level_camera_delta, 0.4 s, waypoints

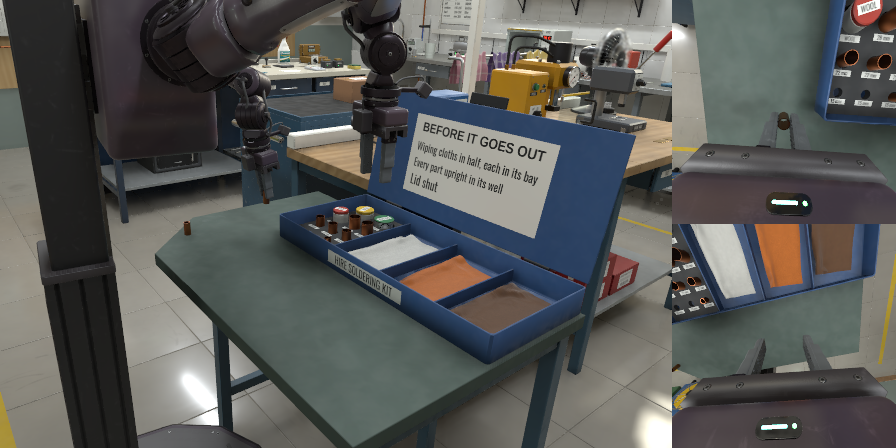R 81 279 952, -1 100 0, 49 0 -87, 53. L -169 462 1352, 14 98 10, 60 0 -80, 16. Base. Camera 562, 1 37 93, 100 -3 0

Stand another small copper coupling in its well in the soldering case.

R501501499 L626500398500500500498 B500500500
